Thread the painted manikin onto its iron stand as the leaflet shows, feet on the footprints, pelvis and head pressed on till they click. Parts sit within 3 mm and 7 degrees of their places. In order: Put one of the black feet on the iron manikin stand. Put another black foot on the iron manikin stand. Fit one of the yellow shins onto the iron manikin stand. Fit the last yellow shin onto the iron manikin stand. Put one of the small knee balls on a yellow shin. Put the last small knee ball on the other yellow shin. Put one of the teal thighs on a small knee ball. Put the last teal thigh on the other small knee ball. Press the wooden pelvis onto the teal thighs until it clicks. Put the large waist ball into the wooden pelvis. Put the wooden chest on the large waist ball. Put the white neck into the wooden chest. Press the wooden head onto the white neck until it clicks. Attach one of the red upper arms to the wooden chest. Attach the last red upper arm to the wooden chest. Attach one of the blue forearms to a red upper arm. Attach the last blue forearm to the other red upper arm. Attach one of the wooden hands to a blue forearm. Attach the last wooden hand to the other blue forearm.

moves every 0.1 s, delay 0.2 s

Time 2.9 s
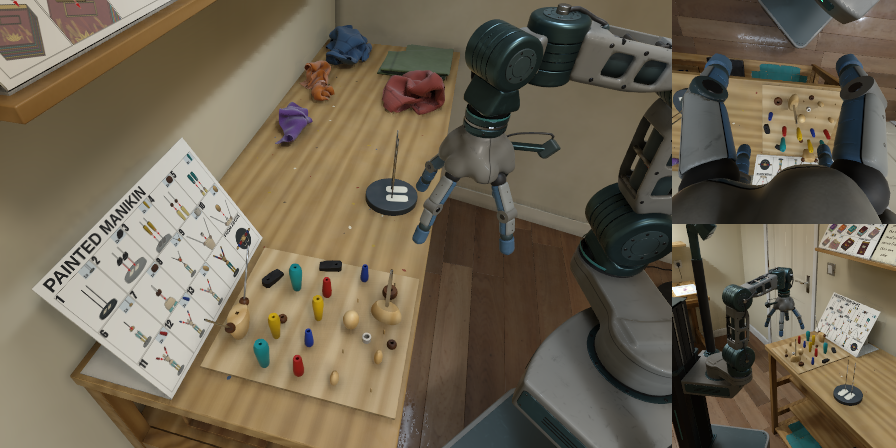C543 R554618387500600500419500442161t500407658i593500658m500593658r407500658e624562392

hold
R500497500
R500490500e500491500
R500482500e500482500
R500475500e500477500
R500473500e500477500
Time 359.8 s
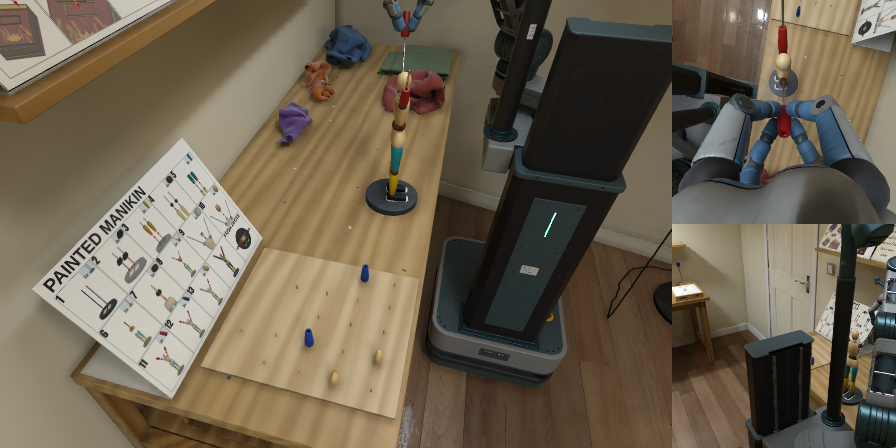C543 R540582504497592461434528570017t500483657i517500658m500518657r482500657e596558539

R500500500
hold
R500501500499500500500
R501502500
R501503499499500501500
R501504498
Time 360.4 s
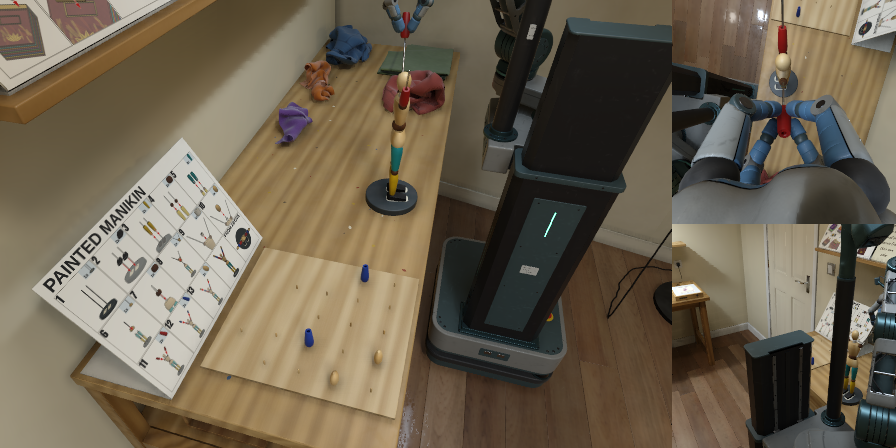C543 R540583504497592460434528569017t500483657i517500658m500518657r482500657e596558539

R500505497499500500500
R500506497499500500500
R499506497499500500500
R500505497499500500500
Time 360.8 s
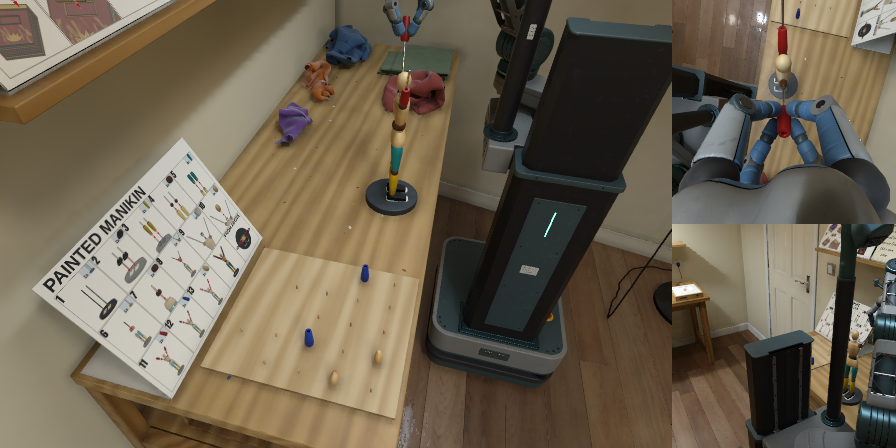C543 R540585503497591459434529569017t500483657i517500658m500518657r482500657e596559539

R500504497
R500504498
hold
R500501500t500502500i495501498m499495499r506501498
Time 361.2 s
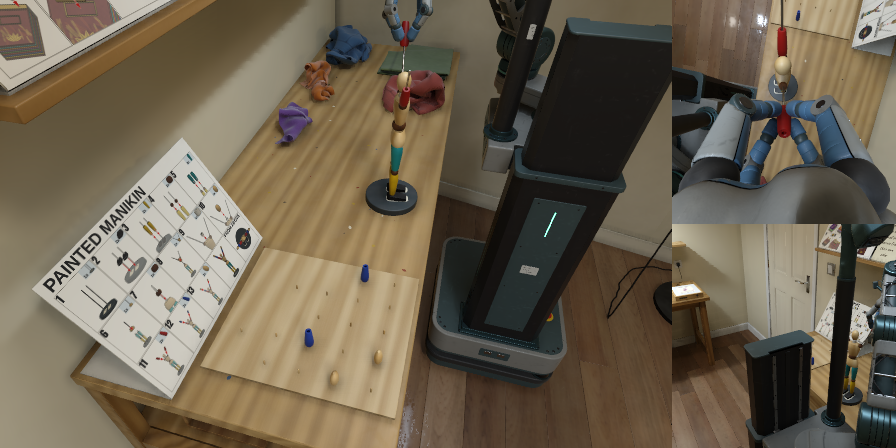C543 R539587502497591458434529569017t500483657i517500658m500518657r482500657e595561539

hold
hold
Rt500502499i496501498m499496498r504501498
Rt500501499i498500499m500499499r501500499
Rt500499500i501500500m500501500r499500500
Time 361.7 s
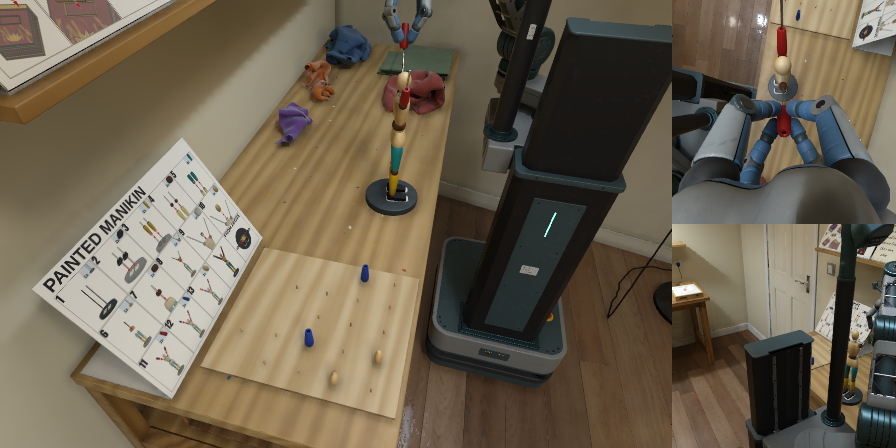C543 R539587502497591458434529569017t500483657i517500658m500518658r482500658e595561539

Rt500497500i503500500m500503500r497500500
Rt500494500i505500500m500505500r495500500
Rt500491500i509500500m500508500r492500500
Rt500494500m500506500r494500500
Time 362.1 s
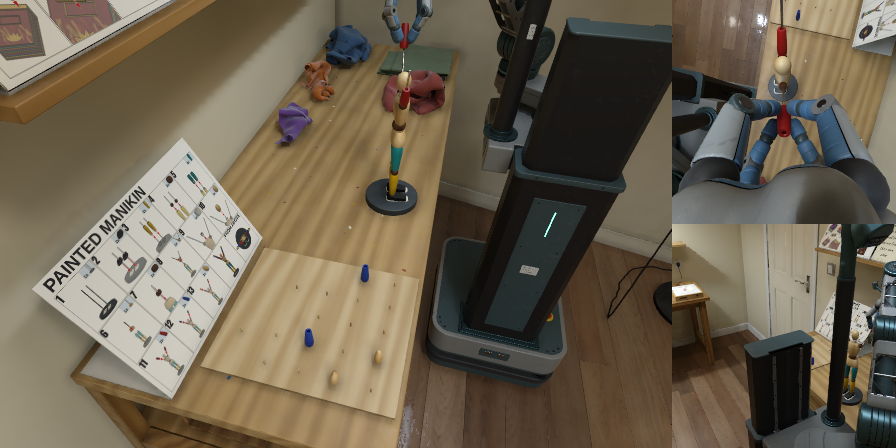C543 R539587502497591458434529569020t500481657i519500658m500520658r480500658e595561539

Ri505500499
Rr499500500
hold
hold
hold
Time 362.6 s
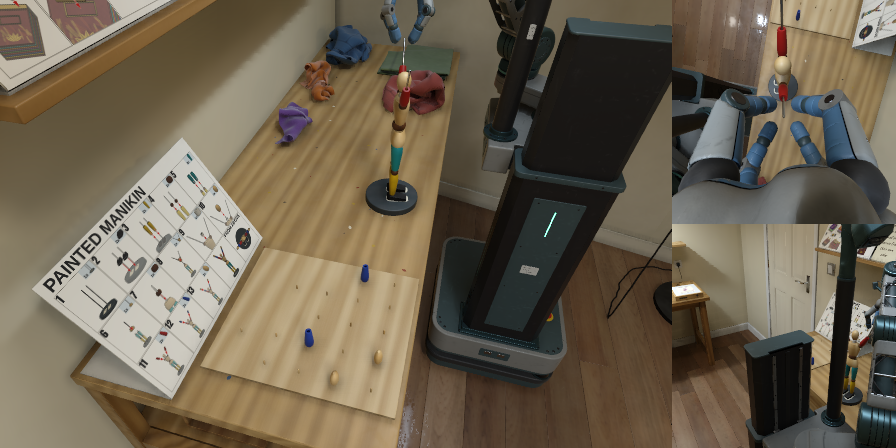C543 R539587502497591458434529569034t500474657i527500657m500527658r473500658e595561539

R501498501
R501495502m500498499r501500499
R501492504501500500500i499500500m500499500r501500500
R500491505502500500500
R502490504502499499500
R504492503503500499500
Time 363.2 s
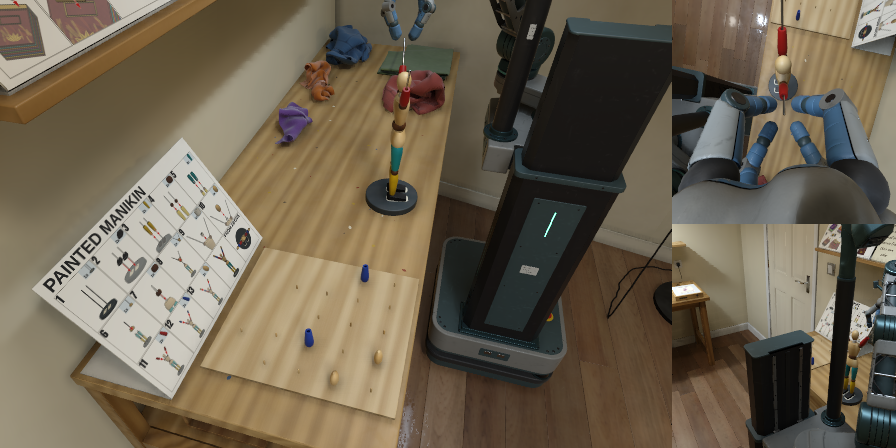C543 R540585503497591459434529569033t500474657i526500657m500526657r474500657e596559539

R507495502504500500500
R510497500504500500500
R515497499505500500500
R518497498507500500500
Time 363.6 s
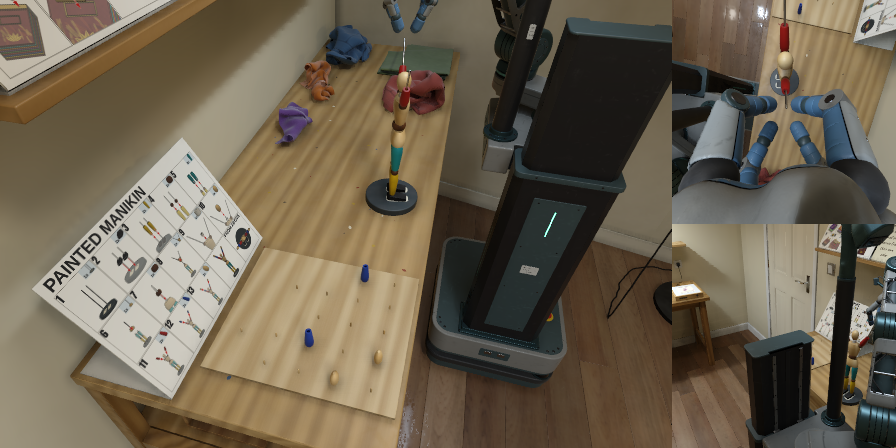C543 R541582505498593463434527570033t500474657i526500657m500526658r474500658e598557540

R520496497508500499500
R519496496508500499500
R515497496508500499500
R514498496508500500500
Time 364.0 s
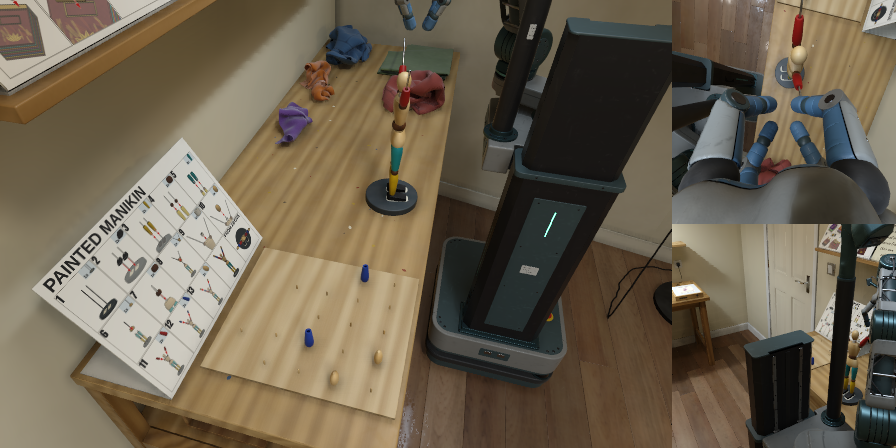C543 R548581504498596471434520572033t500474657i526500657m500526658r474500658e605553541

R515498496508500500500
R517498495508500499500
R518498495508500499500
R518498495508500499500
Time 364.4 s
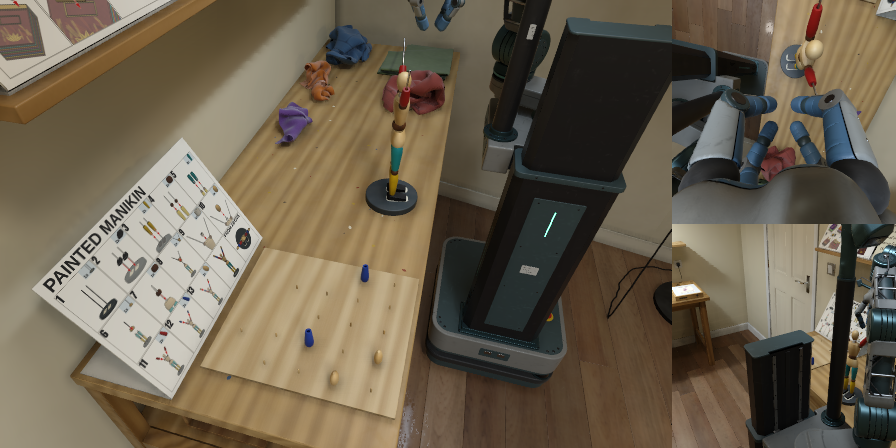C543 R555580503498599483434512574033t500474657i526500657m500526658r474500658e611549542

R516498496507500499500
R513498497506500499500
R509498497505500499500
R506499498
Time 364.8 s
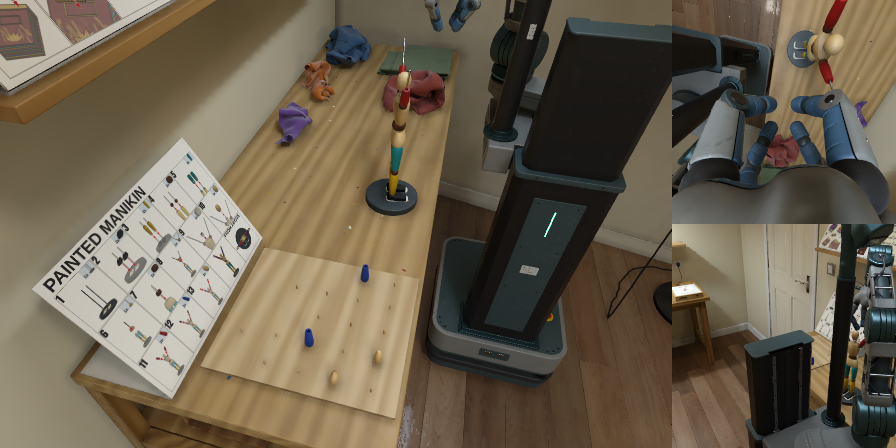C543 R562580501499600495434503575033t500474657i526500657m500526658r474500658e614548542

R503500499501500500500
hold
hold
hold
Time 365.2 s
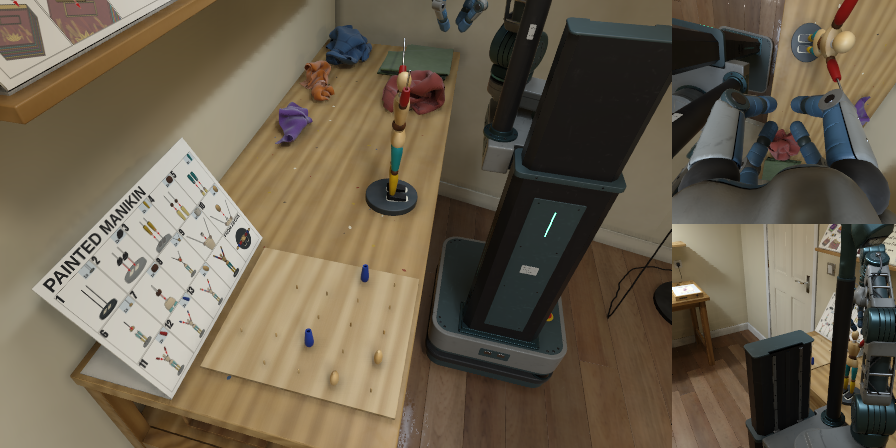C543 R565579501499600500434500575033t500474657i526500657m500526658r474500658e614548541

B498500500
B491500500
B481500500
B471500500
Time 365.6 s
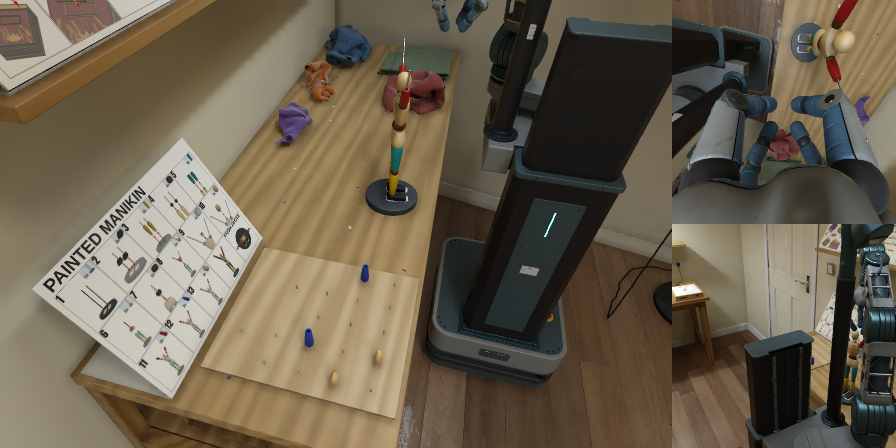C543 R564579500500600500434500575033t500474657i526500657m500526658r474500658e614548540

B462500501
B453500501
B446500500
B441500500
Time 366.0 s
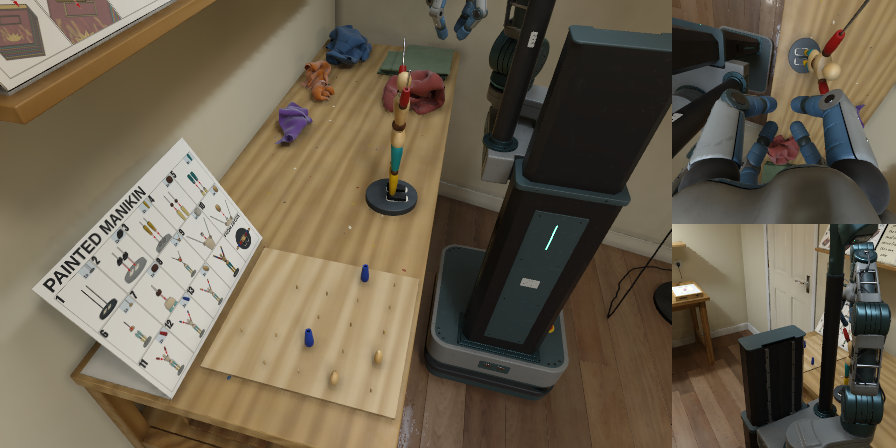C543 R561579486500600500434500575033t500474657i526500657m500526658r474500658e611548530

B437500501
B434500501
B433500501
B433500500
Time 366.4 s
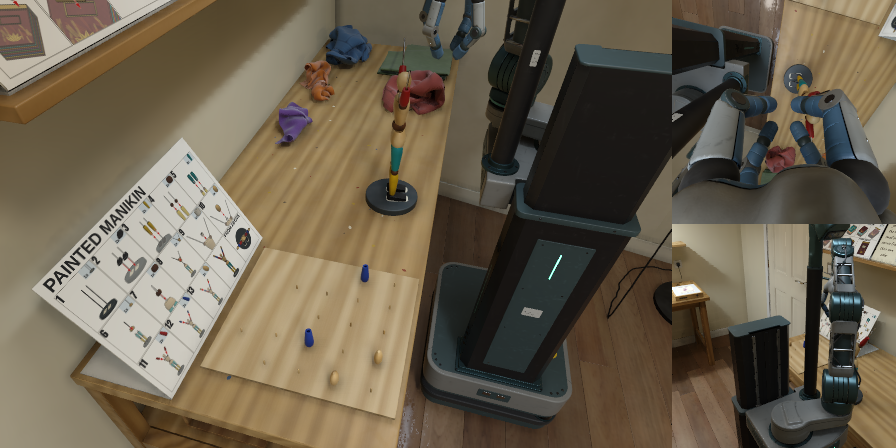C543 R554579460500600500434500575033t500474657i526500657m500526658r474500658e604548505

B435500500
B439500500
B445500501
B451500501
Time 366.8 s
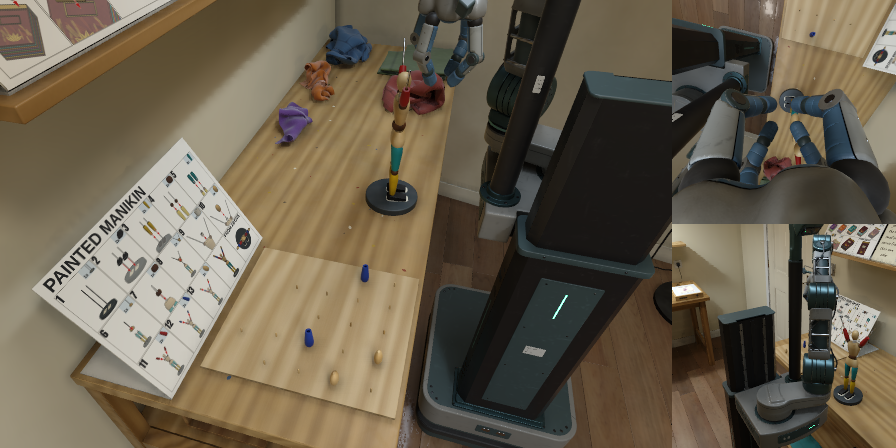C543 R546579432500600500434500575033t500474657i526500657m500526658r474500658e597548476

B458500500
B467500500
B477500500
B487500500
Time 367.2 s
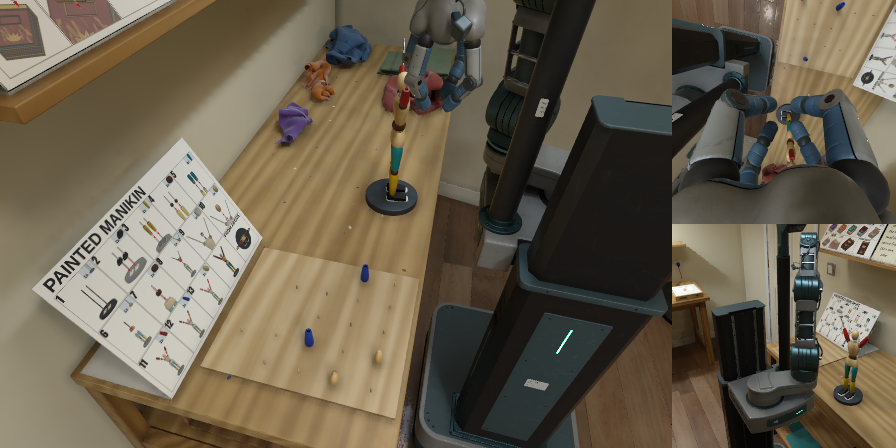C543 R541580412500600500433500575033t500474657i526500657m500526658r474500658e591548455

hold
hold
hold
hold
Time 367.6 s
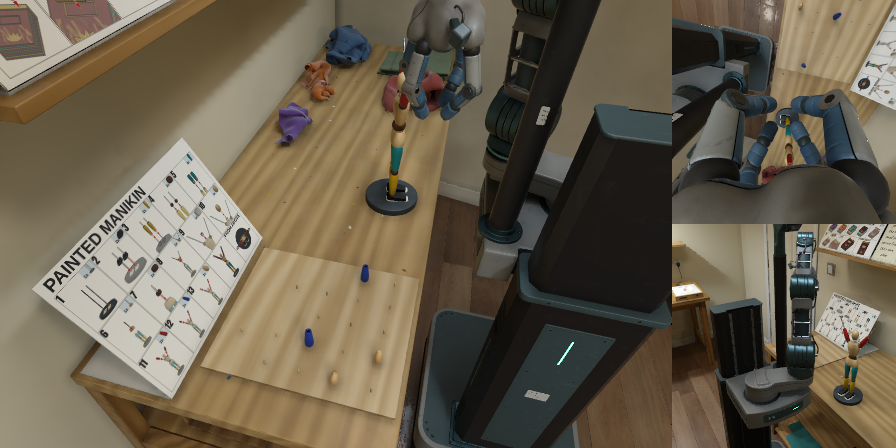C543 R540579407500600500433500575033t500474657i526500657m500526658r474500658e589548448

R499503499
R498507500
R496512500
R495517499501500500500
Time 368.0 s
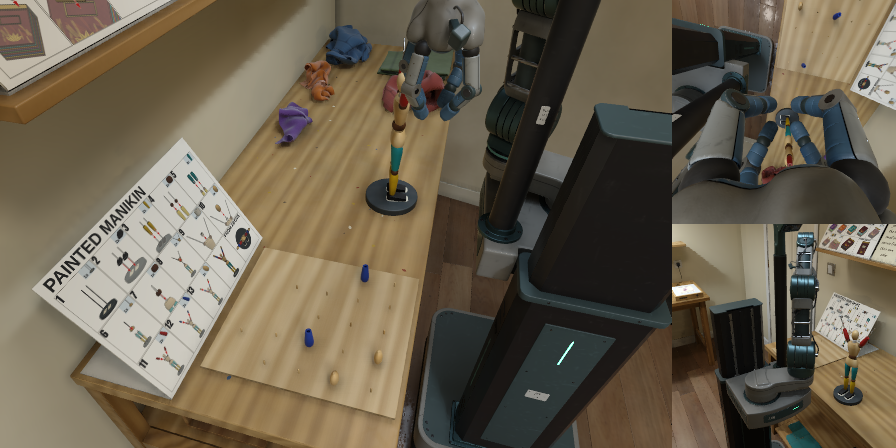C543 R539580407500600500433500575033t500474657i526500657m500526658r474500658e589548449

R494523500
R492528500501500500500
R489533500501500500500
R487538499502500500500
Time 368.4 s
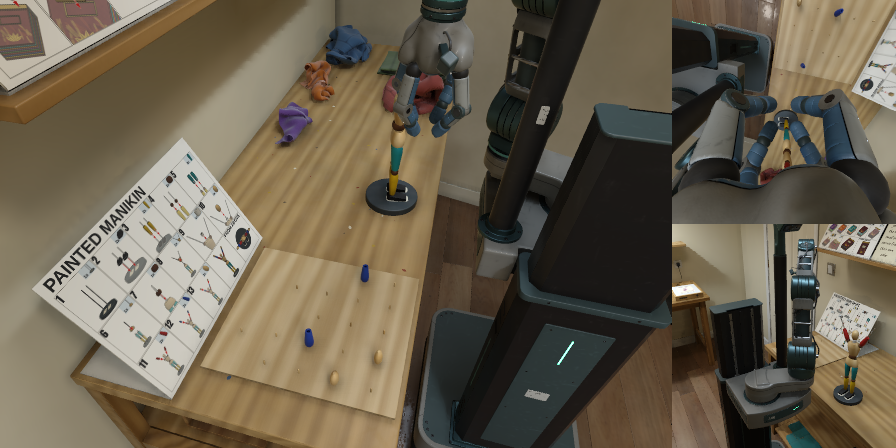C543 R537589407500600501433499575033t500474657i526500657m500526658r474500658e589548450

R487543499502500500500
R489547500501500500500
R489551501501500500500
R488553501501500500500
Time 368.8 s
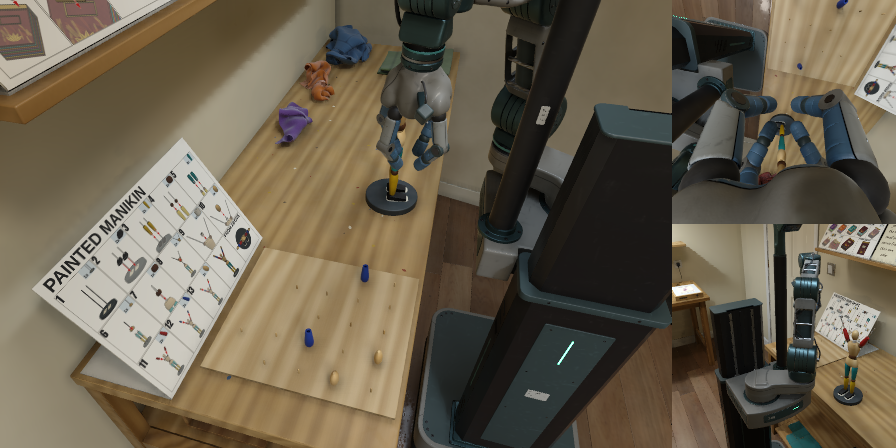C543 R531608407500600505433496575033t500474657i526500657m500526658r474500658e582554450

R487553499501500500500
R487551499501500500500
R487549498501500500500
R487547498502500500500
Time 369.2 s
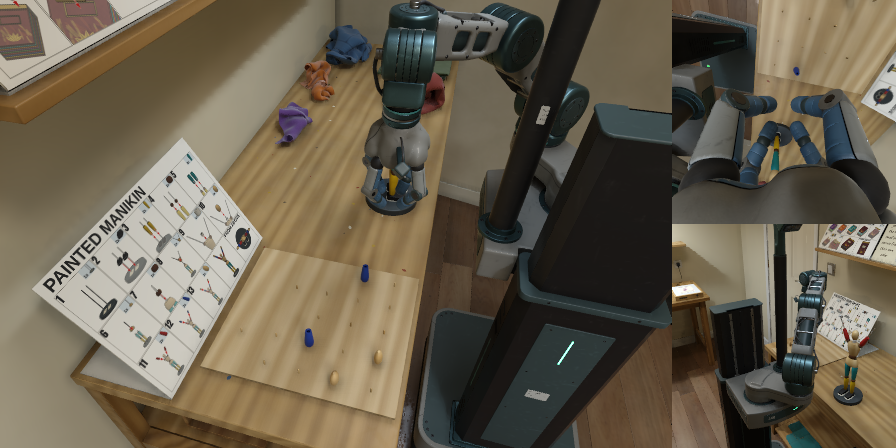C543 R526627407500600507433495574033t500474657i526500657m500526658r474500658e576569448

R488544500
R489541501501500500500
R490537502502500500500
R492534501
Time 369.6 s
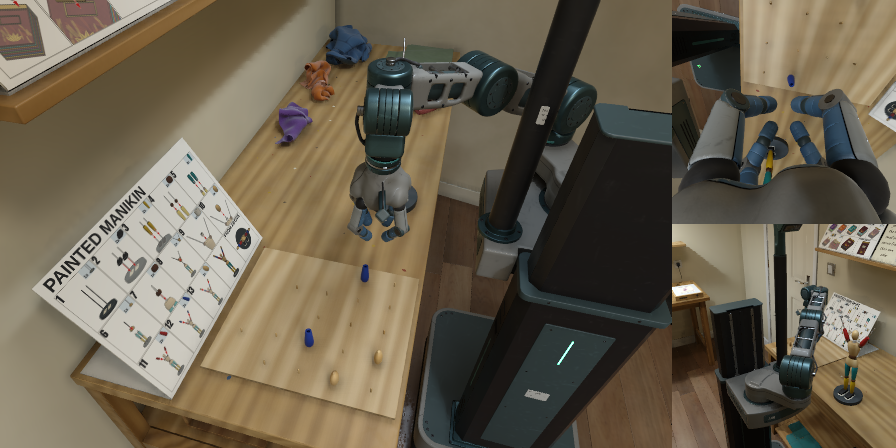C543 R521647407501600510433493574033t500474657i526500657m500526658r474500658e569589444

R494533499501500501500
R496532500
R497530500
R498527500
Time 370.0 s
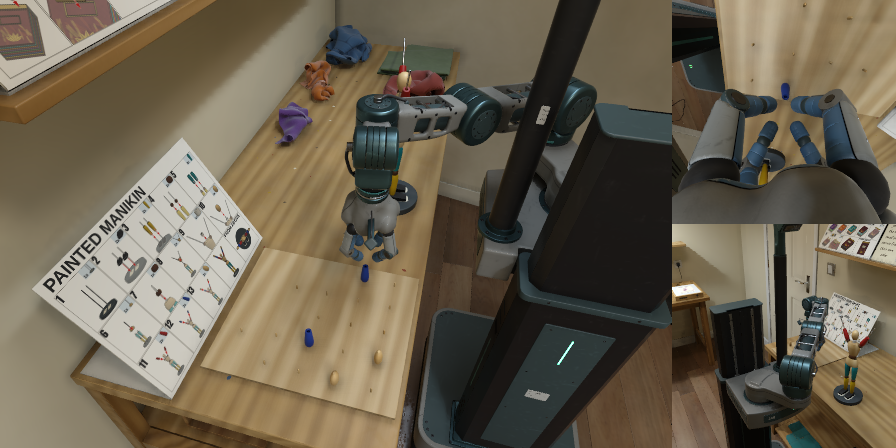C543 R518662407501599512434492574033t500474657i526500657m500526658r474500658e566604443

R500523500
R500520500
R500518500e493515500
R500516501e488510500
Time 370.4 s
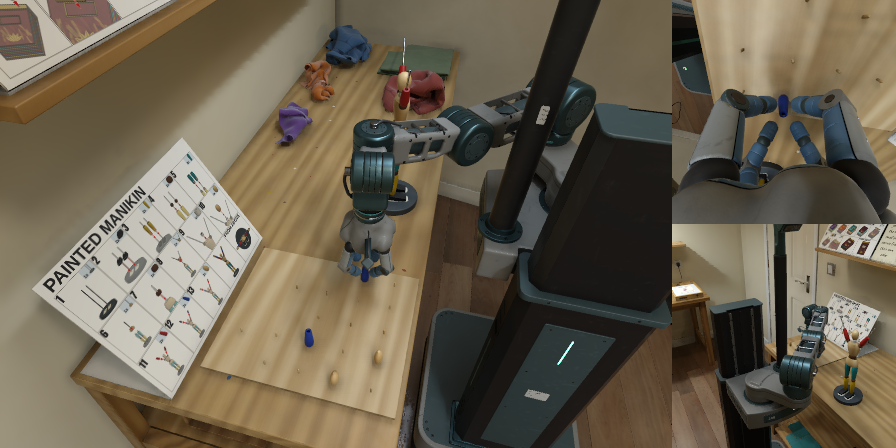C543 R517673407500599512434492574033t500474657i526500657m500526658r474500658e565616443

R500512500
R501509500
hold
hold
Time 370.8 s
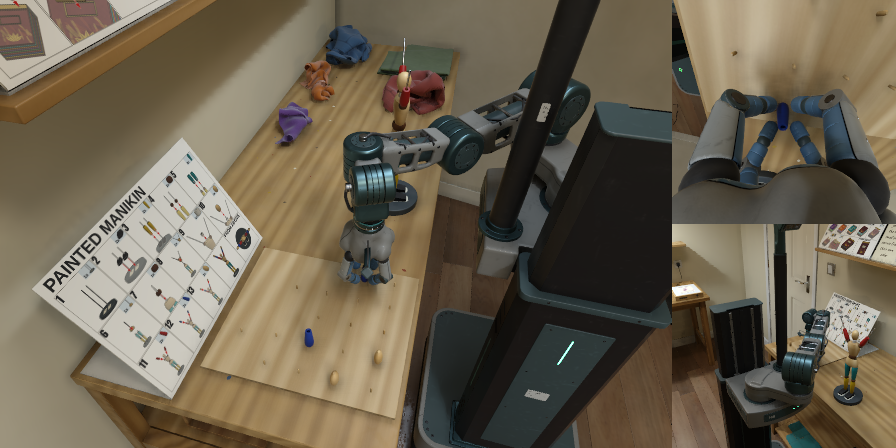C543 R517679407500599512434491574033t500474657i526500657m500526658r474500658e560622442

hold
hold
hold
hold
Rt500505500i496500500m500494500r505500500
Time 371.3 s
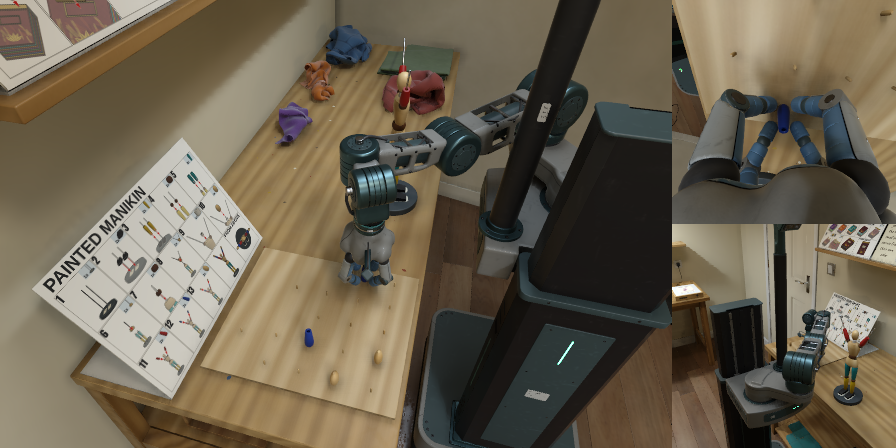C543 R517680407500599512434491574033t500474657i526500657m500526658r474500658e559622442

hold
Ri496500500m500494500r505500500
Rt500505500i496500500m500494500r505500500
Rt500505500i496500500m500494500r505500500
Rt500505500i496500500m500494500r505500500
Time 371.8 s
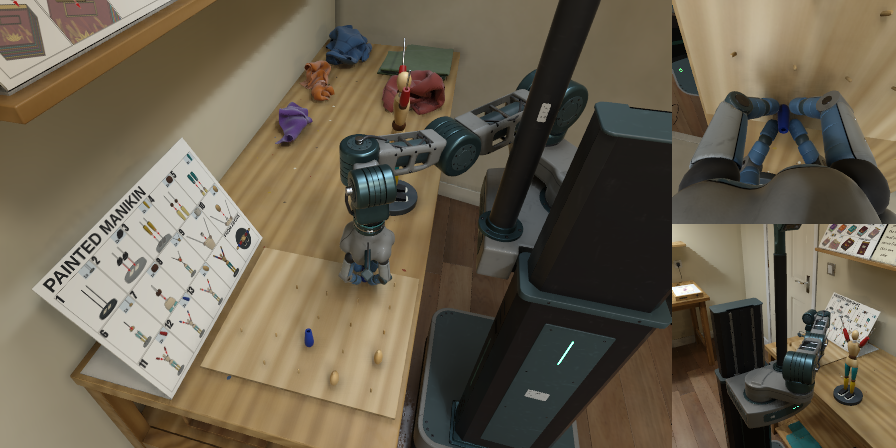C543 R517679407500599512434491574023t500478657i522500657m500521658r479500658e559622442

Rt500505500i496500500m500494499r505500500
Rt500500499i496500500m500499499r506500500
Rt500499499i496500500r501500499
Rt500503499i499500499m500495498r503500498
